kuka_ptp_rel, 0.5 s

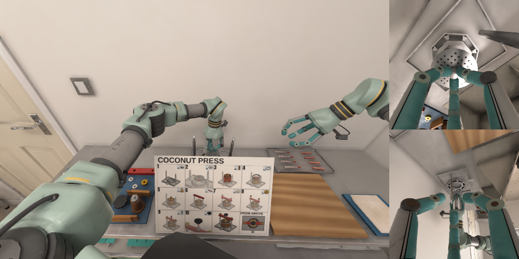R joints 92 24 -76 48 -101 106 22, 653 -124 285, -1 56 -83, -87 41 29, 36, tips 0 -26 147, 22 13 147, -22 13 147. L joints 88 22 -97 60 -118 98 -74, 633 177 120, 0 0 -100, 13 -99 0, 10, tips 0 13 146, 12 -6 147, -11 -6 146. Torso joints 439. Base. Head 24 36. Camera 108 36 640, 73 33 -60, 41 -91 0

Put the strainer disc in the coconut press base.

R: PTP_REL {A1 0.00, A2 -0.02, A3 -0.01, A4 -0.05, A5 0.00, A6 0.01, A7 -0.04}
R: GRIP(36.0)
L: PTP_REL {A1 -4.17, A2 -0.65, A3 0.43, A4 -2.15, A5 -0.38, A6 -4.31, A7 0.70}
L: GRIP(0.0)
